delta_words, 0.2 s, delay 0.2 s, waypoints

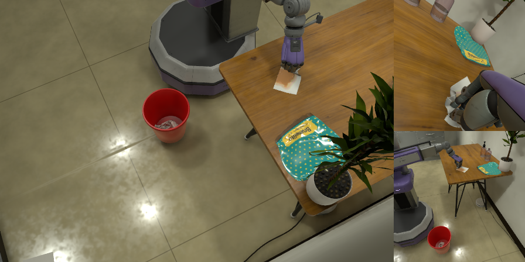R 322 1140 736, 0 100 1, 4 1 -100, 0, tips 16 40 123, 24 49 120, 6 49 124, -8 29 64, -17 31 56. Camera 1907, -2 92 40, 100 2 0

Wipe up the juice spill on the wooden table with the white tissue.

R left 40 near 30 tipnear 1t505535479i495486493m498481488r500500499l501500501
